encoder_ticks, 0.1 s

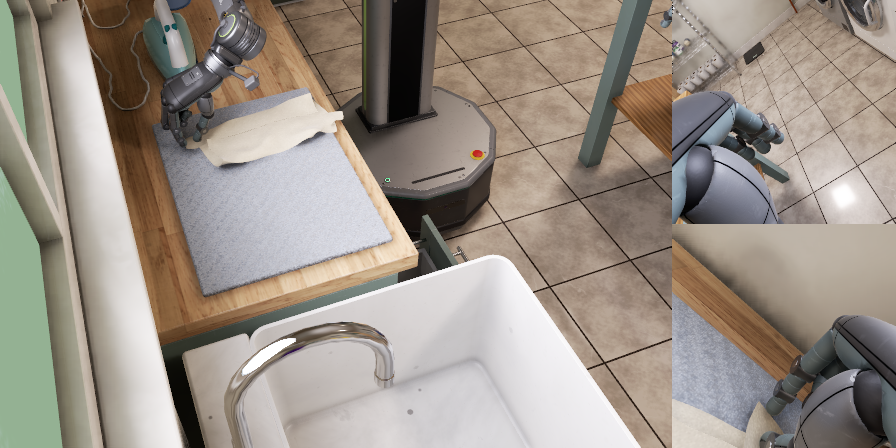R joints 9 46 81 -1 -87 79, 510 -769 895, -4 -19 -98, 11 -98 18, 8, tips 18 33 148, 25 64 150, 7 52 89, -12 48 79, -25 47 71. L joints 32 13 97 9 -91 10, 729 266 1006, 0 0 -100, -100 0 0, 114, tips 18 13 147, 25 -124 148, 5 -124 149, -15 -125 145, -33 -123 122. Torso joints 869. Camera 1721 -848 1879, -64 21 -73, 34 94 -3
2146,2575,2973,2032,1063,2950,8,18,33,148,25,64,150,7,52,89,-12,48,79,-25,47,71,2416,2195,3146,2155,1017,2164,114,18,13,147,25,-124,148,5,-124,149,-15,-125,145,-33,-123,122,869

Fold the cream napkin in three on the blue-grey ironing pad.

2140,2567,2982,2007,1057,2952,9,18,31,148,25,65,149,7,52,89,-12,48,78,-25,47,71,2417,2195,3146,2154,1017,2164,114,18,13,147,25,-124,148,5,-124,149,-15,-125,145,-33,-123,122,868
